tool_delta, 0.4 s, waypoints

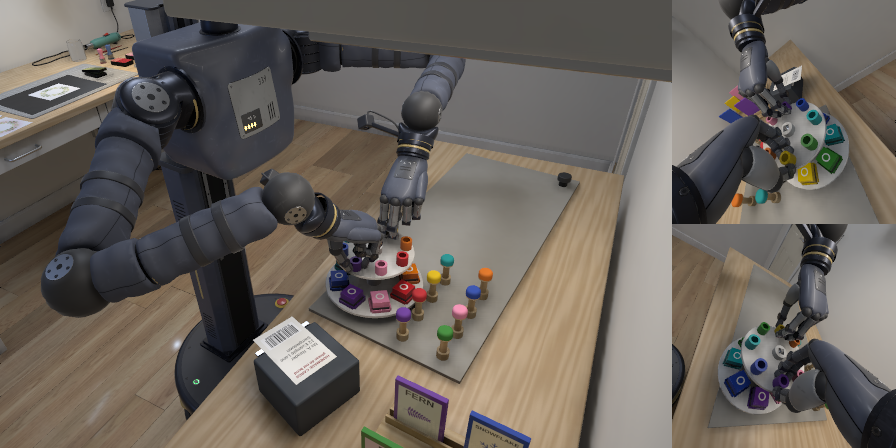R 11 561 683, 7 100 7, 84 -9 54, 11, tips 15 33 125, 24 59 126, 6 59 125, -10 42 56, -22 42 51. L 83 561 774, -4 100 -7, 36 8 93, 11, tips 15 -31 123, 24 -57 125, 6 -56 125, -10 -43 56, -22 -42 51. Base. Camera 1479, -2 58 82, 100 4 0

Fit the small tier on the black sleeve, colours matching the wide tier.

R500500509500499501489t502521493i497487495m500491496r500500500l500500500 L499499510501500502489t500482494i498511496m500507497r500500500l501500500 B500500500
